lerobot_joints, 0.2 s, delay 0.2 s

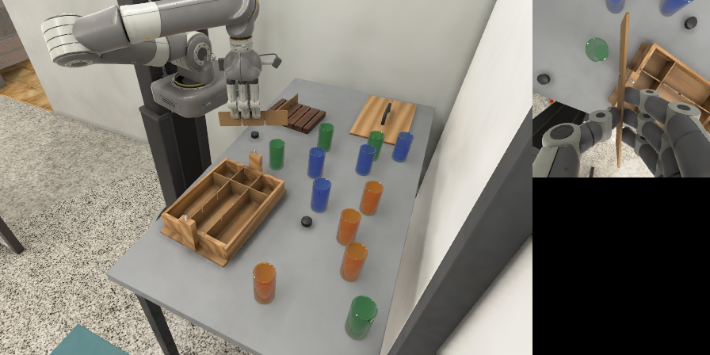R joints 87 73 120 140 -99 115 73, 363 -55 239, 8 -3 -100, 60 -79 7, 0, tips 0 -11 175, 30 9 178, 0 9 177, -30 9 178. Torso joints 780. Base. Camera 968 -676 741, -49 57 -66, 76 65 0
{"j1.pos": 87.3, "j2.pos": 72.8, "j3.pos": 120.3, "j4.pos": 139.9, "j5.pos": -99.1, "j6.pos": 115.3, "j7.pos": 72.6, "grip.pos": 0, "thumb_x.pos": 0.0, "thumb_y.pos": -11.1, "thumb_z.pos": 175.2, "index_x.pos": 30.3, "index_y.pos": 8.9, "index_z.pos": 177.7, "middle_x.pos": 0.0, "middle_y.pos": 9.1, "middle_z.pos": 177.5, "ring_x.pos": -30.3, "ring_y.pos": 9.1, "ring_z.pos": 177.7, "t1.pos": 780.3, "forward.pos": 0.0, "left.pos": 0.0, "turn_left.pos": 0.0}

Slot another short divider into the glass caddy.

{"j1.pos": 95.6, "j2.pos": 75.5, "j3.pos": 110.6, "j4.pos": 136.9, "j5.pos": -107.6, "j6.pos": 112.3, "j7.pos": 73.8, "grip.pos": 0, "thumb_x.pos": 0.0, "thumb_y.pos": 10.9, "thumb_z.pos": 163.4, "index_x.pos": 30.3, "index_y.pos": -3.2, "index_z.pos": 172.2, "middle_x.pos": 0.0, "middle_y.pos": -2.1, "middle_z.pos": 172.3, "ring_x.pos": -30.3, "ring_y.pos": -3.2, "ring_z.pos": 172.4, "t1.pos": 780.1, "forward.pos": -0.1, "left.pos": 0.0, "turn_left.pos": 0.0}
